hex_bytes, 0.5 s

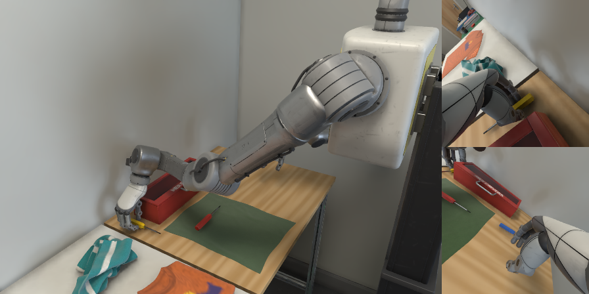R 197 643 1218, 0 100 0, -85 0 53, 39, tips 14 23 134, 25 78 136, 6 78 135, -12 79 131. L -290 752 1007, 12 98 17, 56 -21 80, 19, tips 15 -30 134, 25 -66 135, 6 -64 136, -11 -62 132. Base. Camera 1570, 0 42 91, 100 -1 0

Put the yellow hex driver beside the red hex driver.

800800800800800800A01800800800800800800800800800800800800800800800800800800FBF80675F7D07F48577E38018177F580081A7F6800800800
